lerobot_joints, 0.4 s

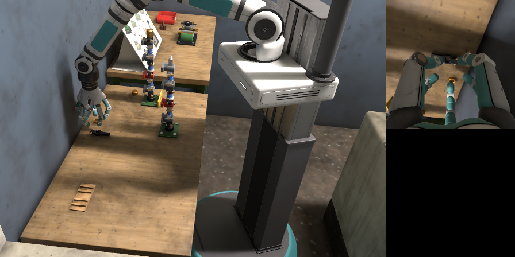R joints 23 68 77 0 35 41, 621 -241 78, 0 0 -100, 44 -90 0, 56, tips 0 -37 147, 34 -11 147, 21 29 147, -21 29 147, -34 -11 146. Torso joints 852. Base. Camera 618 1004 937, -26 -76 -60, -96 28 6
{"j1.pos": 23.3, "j2.pos": 67.7, "j3.pos": 76.7, "j4.pos": 0.0, "j5.pos": 35.4, "j6.pos": 40.7, "grip.pos": 36, "thumb_x.pos": 0.0, "thumb_y.pos": -36.5, "thumb_z.pos": 147.0, "index_x.pos": 34.3, "index_y.pos": -11.3, "index_z.pos": 146.7, "middle_x.pos": 21.5, "middle_y.pos": 29.2, "middle_z.pos": 146.5, "ring_x.pos": -21.1, "ring_y.pos": 29.1, "ring_z.pos": 146.7, "little_x.pos": -34.3, "little_y.pos": -11.4, "little_z.pos": 146.5, "t1.pos": 852.2, "forward.pos": 0.0, "left.pos": 0.0, "turn_left.pos": 0.0}

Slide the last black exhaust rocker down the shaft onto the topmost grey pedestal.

{"j1.pos": 23.2, "j2.pos": 69.9, "j3.pos": 75.0, "j4.pos": 0.0, "j5.pos": 34.9, "j6.pos": 40.8, "grip.pos": 36, "thumb_x.pos": 0.0, "thumb_y.pos": -36.5, "thumb_z.pos": 147.0, "index_x.pos": 34.2, "index_y.pos": -11.3, "index_z.pos": 146.7, "middle_x.pos": 21.7, "middle_y.pos": 29.3, "middle_z.pos": 146.5, "ring_x.pos": -21.9, "ring_y.pos": 29.1, "ring_z.pos": 146.9, "little_x.pos": -34.6, "little_y.pos": -11.6, "little_z.pos": 146.6, "t1.pos": 852.2, "forward.pos": 0.0, "left.pos": 0.0, "turn_left.pos": 0.0}
